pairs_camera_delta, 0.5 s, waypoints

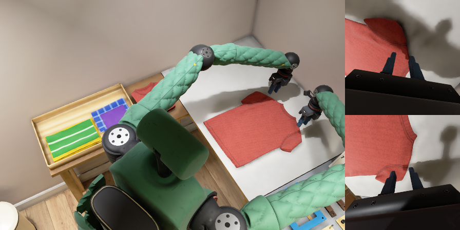R 653 42 1837, -21 66 72, 86 -23 46, 34. L 541 -130 1963, -21 66 72, 86 -22 46, 34. Base. Camera 1620, -4 -57 -82

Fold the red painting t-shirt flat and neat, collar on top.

R: position x=-11 y=-5 z=-29 rotation rx=+4.3 ry=+7.1 rz=-5.2 grip=-1 | L: position x=-14 y=-12 z=-25 rotation rx=+4.5 ry=+7.2 rz=-5.2 grip=-1 | base forward=+0 left=+0 turn_left=+0.0
